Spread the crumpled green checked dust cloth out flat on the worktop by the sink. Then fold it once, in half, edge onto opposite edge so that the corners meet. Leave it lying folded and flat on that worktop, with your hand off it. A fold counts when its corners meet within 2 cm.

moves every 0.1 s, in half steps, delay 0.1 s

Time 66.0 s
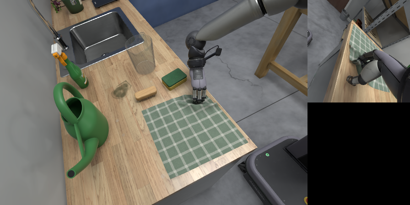C555 R524632349500600497497497400044t513508604i518565605m503565605r489565602e584552359

Rt499502501
Rt499503501
Rt499503501
Rt499504501
Rt499505500
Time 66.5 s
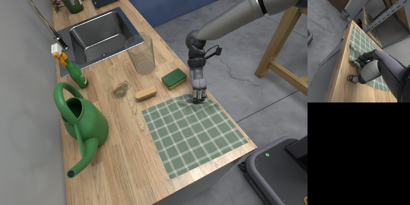C555 R524632349500600497497497400042t513510605i518564605m503565605r489565602e584552359

Rt499505500
Ri500495500m500495500r500495500
Rt500505499
Ri500495500m500495500r500495500
Ri500495500m500495500r500495500
Rt500506500i500495500m500495500r500495500
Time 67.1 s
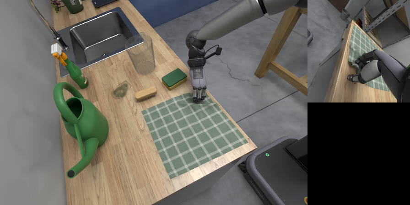C555 R524632350500600497497497400036t513510604i518559605m503559605r489559602e584552359

Ri500495500m500495500r500494500
Rt500507500i500495500m500495500r500494500
Ri500495500m500495500r500494500
Ri500495500m500495500r500494500
